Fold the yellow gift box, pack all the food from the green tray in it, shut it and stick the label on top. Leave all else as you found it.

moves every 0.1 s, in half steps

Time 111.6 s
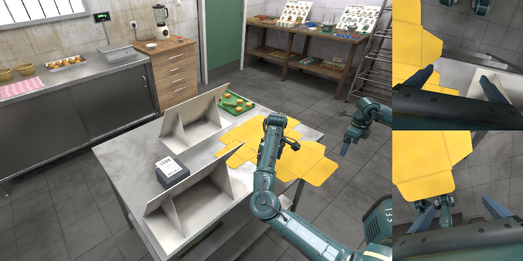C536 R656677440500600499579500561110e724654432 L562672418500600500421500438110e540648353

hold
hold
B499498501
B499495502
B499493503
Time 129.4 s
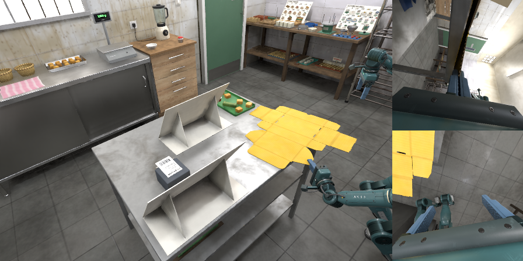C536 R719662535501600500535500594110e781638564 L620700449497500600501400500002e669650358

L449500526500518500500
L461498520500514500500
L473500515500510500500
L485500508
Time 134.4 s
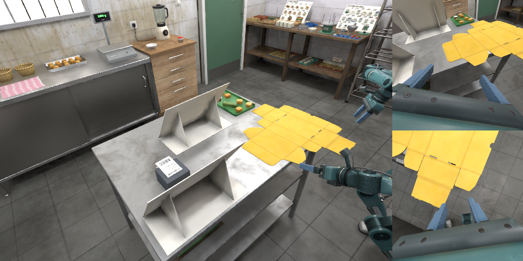C536 R696676495464593511530500595050e741640559 L604671413463547580591534522110e687625333

B502483513
B503482515
B503480517
B503478518
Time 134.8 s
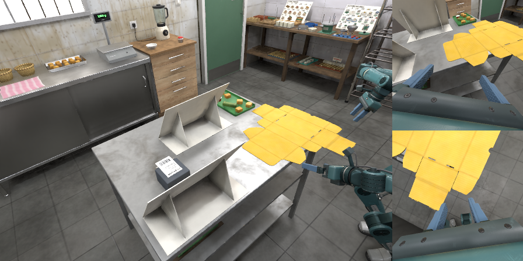C536 R695676499464593510526500597050e736640565 L607671413460547578590534526110e693625337

B504476519
B504475520
B504473522
B504471523
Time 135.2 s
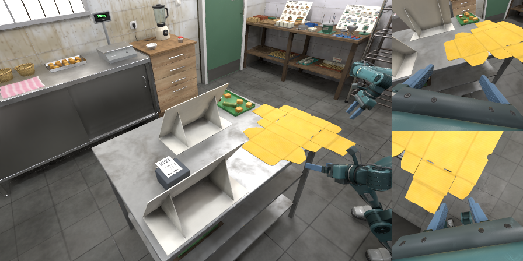C536 R693676505463593507520500598050e730640573 L610671414455547576589534531110e701625343

B505470524
B505469525
B505467527
B506466527
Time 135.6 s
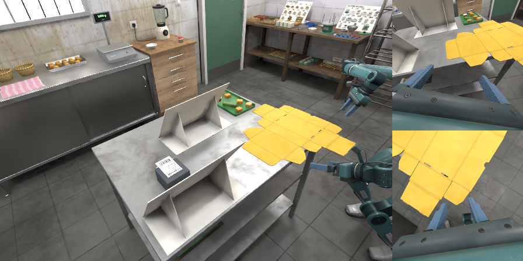C536 R690676512463593505512500599050e722640583 L614671415450547572586534538110e710625351

B506465528
B506465529
B506463530
B506462531
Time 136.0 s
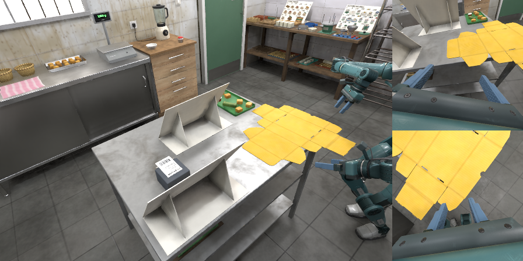C536 R686676520463593501504500600050e711640594 L618671416443547568582534545110e719625361

B506461531
B506461532
B507460532
B507460532
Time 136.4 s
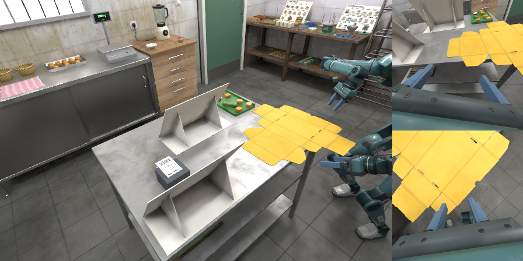C536 R680676528463593498494500600050e699640604 L623671418437547562578534553110e729625373

B507460533
B507459533
B507459533
B507459533
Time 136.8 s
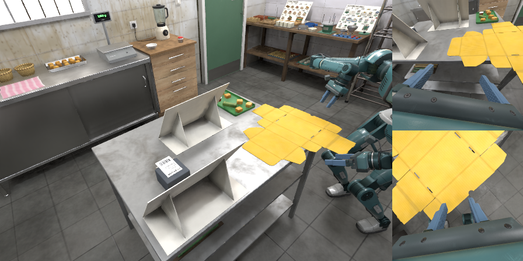C536 R674676536463593494484500599050e685640613 L628671421431547555572534560110e737625386

B507459534
B506459534
B506459533
B507459532
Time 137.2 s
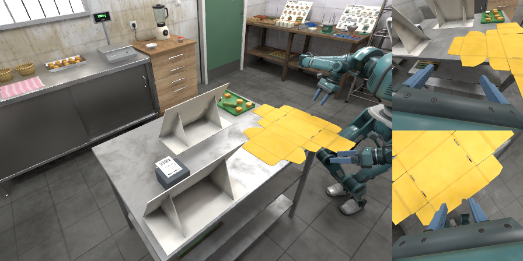C536 R667676543464593490474500597050e670640621 L632671424426547548566535567110e745625401

B507460532
B507461532
B506461532
B506462531
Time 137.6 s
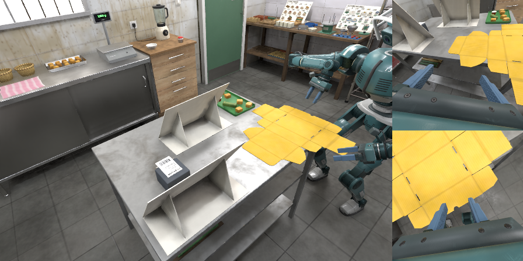C536 R659676550465593487465500594050e654640627 L636671428422547541559534573110e751625415

B506463530
B506464529
B506464529
B505466528
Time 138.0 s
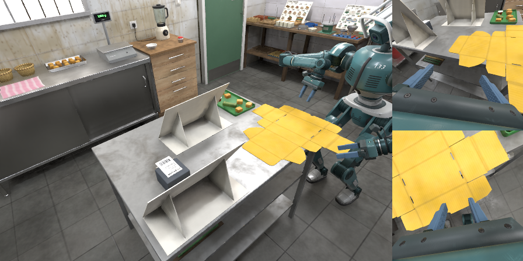C536 R651676555466593484457500590050e640640632 L639671432419547534552534578110e755625429

B505467527
B505468525
B505469525
B505471524
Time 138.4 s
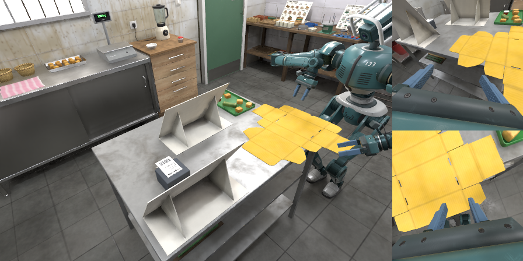C536 R644676559468593481450500587050e627640634 L642671435416547527546534582110e757625441

B504473522
B504474521
B504475520
B504477519
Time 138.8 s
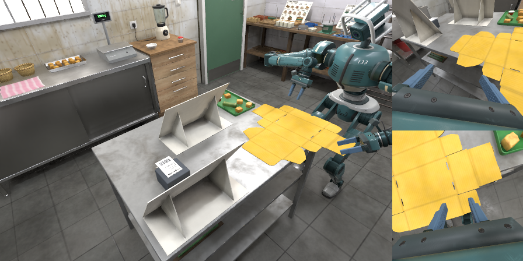C536 R638676562469593479445500583050e616640636 L644671438415547522541535585110e758625452

B503479517
B503481515
B502482514
B502484513
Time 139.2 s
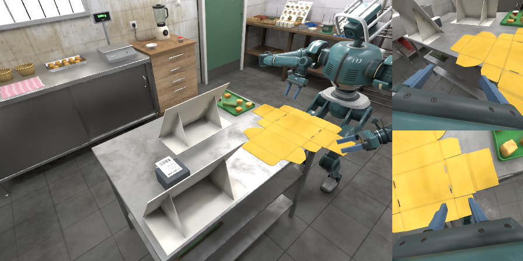C536 R633676563470593478441500581050e608640637 L645671440414547518537534586110e759625459

B502486512
B502488510
B502490508
B501492506
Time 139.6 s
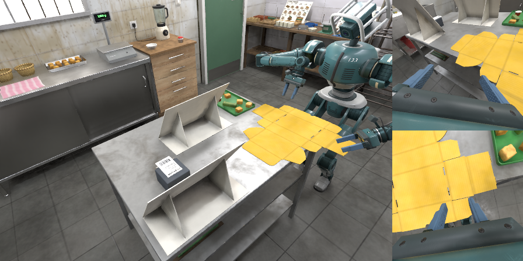C536 R631676564471593477438500579050e603640637 L646671441413547515534534587110e759625464

B501494504
B500496503
hold
hold
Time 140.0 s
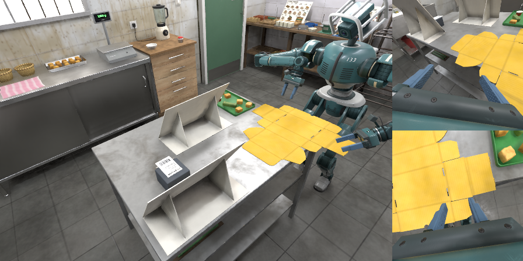C536 R630676565471593476438500578050e601640637 L646671442413547514533534588110e759625466

hold
hold
R532518480496500505500e500496456 L488508499
R565534460493500509500e501494413 L476516496
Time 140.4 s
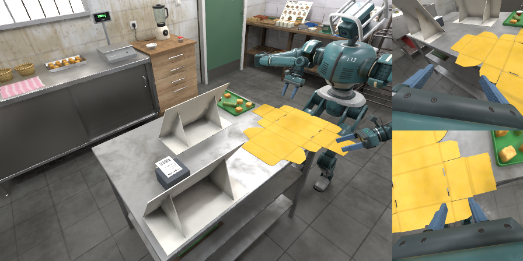C536 R632678563470592476438500578050e601640634 L646672442413547514533535588110e758625466

R578542451491500510500e507482392 L471520492501498502500
R575542454491500510500e516478388 L472518495
R567548460491500510500e522490396 L474518497
R552554469494500507500e527512416 L472518495499498502500
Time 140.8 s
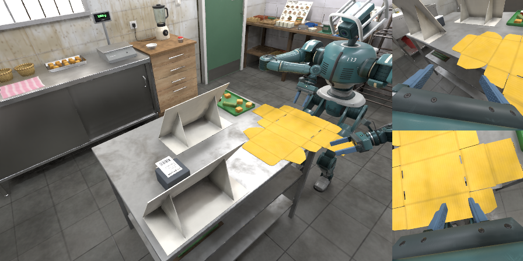C536 R648687554462588470438500578050e604637610 L640676441412546514532534588110e752628465

R530558481497500503500e519532453 L471518494
R514554494 L472518495
R504546499 L472518496501500502500
R501538498500498500500 L472518495501498502500
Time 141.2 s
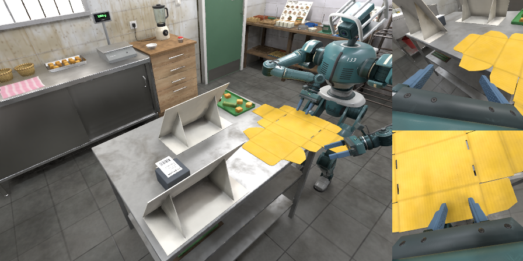C536 R652698551461587469438500579050e607643604 L634680440412545513531534589110e745632465

R497534497 L473518493
R496532499 L474516495
R494534498 L484512498
R495532496 L489506503501500502500
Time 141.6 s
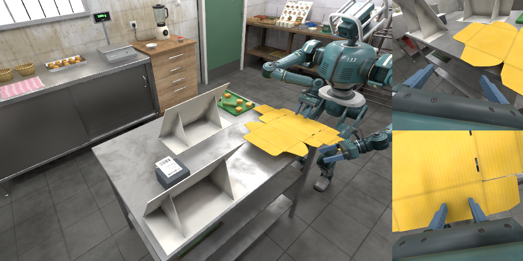C536 R652706551461587469437500578050e607647604 L629683439412545513530534589110e740635465

R497520497 L473508522511502507500
L449516542520504512500
L438520551522506512500
L438518551522508512500
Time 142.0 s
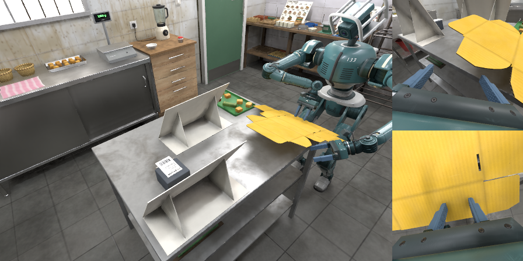C536 R651708550461587469437500578050e608648605 L620686446409537520531526591110e733642467

L446512547520508512500
R500498500 L449510544516510509500
R501484502 L451510543514510508500e443524526
R503470503 L454508539514508508500
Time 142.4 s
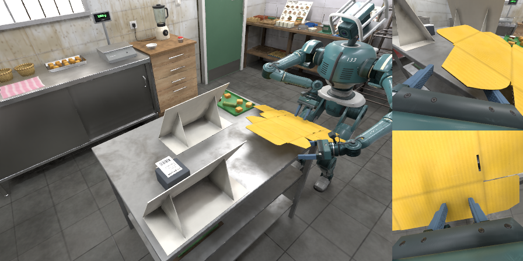C536 R651707551461587469437500578050e608647605 L608688456409527531536516592110e721649472

R505460504 L472504526
R504454501499500502500 L492502508502502501500
R491448493496500505500
R474446482493500509500
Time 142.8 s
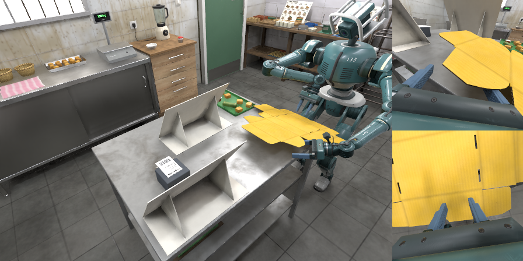C536 R651697550460586468437500578050e607642604 L605689459409524534538514592110e717651474

R452446470490500514500
R437450458485500519500
R430468452482500522500
R429486449481500524500
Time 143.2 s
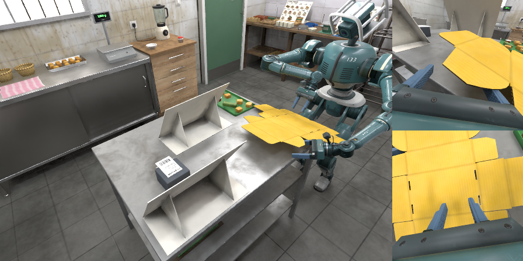C536 R639687542450576459437500578050e605635607 L605689459409524534538514592110e717651474

R431500448481500524500
R437514452483500522500
R457532467489500516500
R479546484493500509500
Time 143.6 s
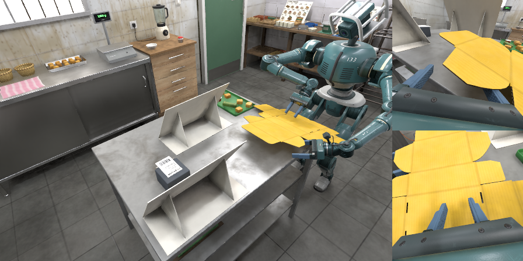C536 R626690532439563452438499578050e605636608 L605689459409524534538514592110e717651474

R493548494
R499542498
R500536500
R502536501 L499496502502500501489
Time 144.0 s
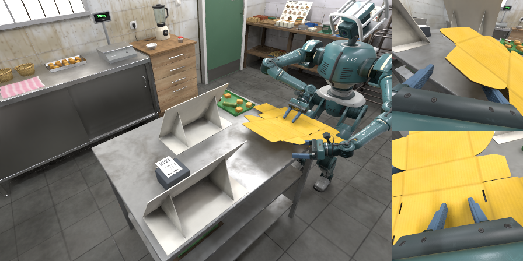C536 R625698531437560450438501578050e606641607 L605689459409524534538514591110e717651474

R503532503 L506480510504502501500
L515464521506504502478
L519458528508508502500
L521464531508510500484
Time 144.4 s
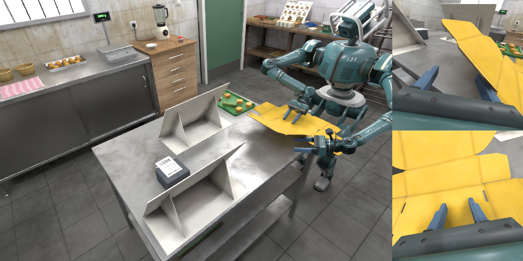C536 R625699531437559449438501578050e606642607 L608684462410522537540513591086e722648471

R501518504 L520472532508514500500
L520476532506514500485
L520480532506516500500
L523480531506518500486
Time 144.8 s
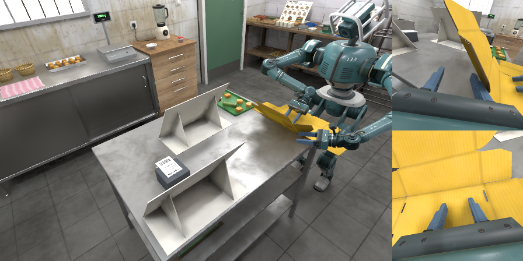C536 R625699531437559449438501578050e606642607 L612679468413520545548509587062e726645469

L525486532507520498500
L527490530507520498485
L529494531507520498500
L529494531505520497485e503490497
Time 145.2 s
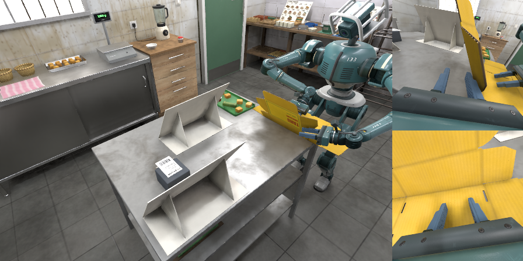C536 R625699531438559449438501578050e606642607 L618675476422518560561504579037e728644468

L533500530501522496500e503486497
L538504529499524496486
L542508528498524493500
L542508530498524493491
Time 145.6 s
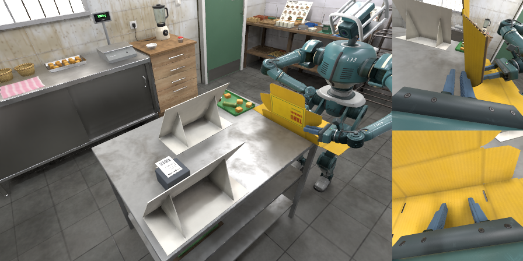C536 R625699531437559449438501578050e606642607 L626675482433520572573502568013e729642468

L545514533496530493500
L546520535494534492495
L543526539488538491500
L536530541482540489500
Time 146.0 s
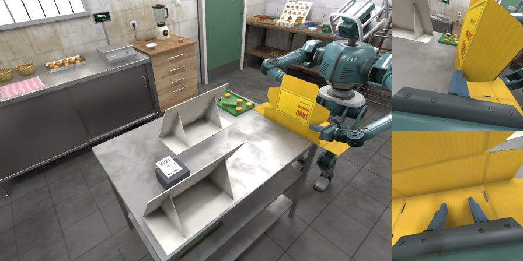C536 R625699531437559449438501578050e606642606 L636678489453527584587500549000e728641468

L528530543476536489500e467474508
L521532543472528488500
L516534542470516488500
L509534534472504490500
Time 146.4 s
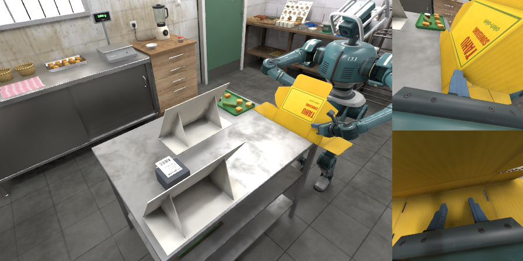C536 R626699531438559449438501578050e606642606 L642682497474546585595500530000e725634468

L505530526477496494500
L503524519483490495500
L500516515
hold
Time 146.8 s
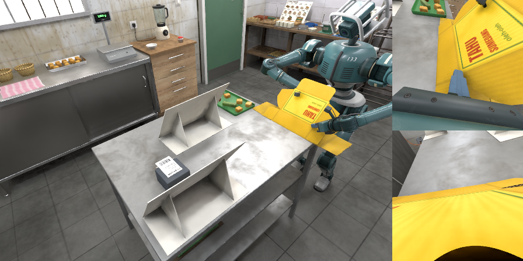C536 R626699531437559449438501578050e606642606 L644686500472558577594501533000e729629467

hold
hold
hold
hold
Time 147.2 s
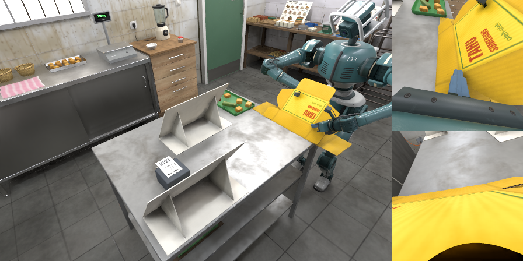C536 R626699531437559449438501578050e606642606 L644686500472558577594500534000e729630467

L473500499517506505500
L453492489533508509500
L443494472530500510500
L447504459517488507500
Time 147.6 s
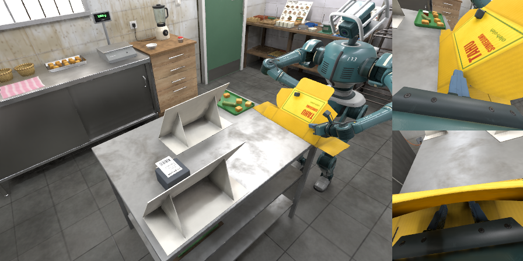C536 R626699531437559449438501578050e606642607 L639683497474542587596499529000e721637470

L460524443501480502500
L474534437492480498500
L486534436485484496500
R501518504507500496500 L495538443481488495500
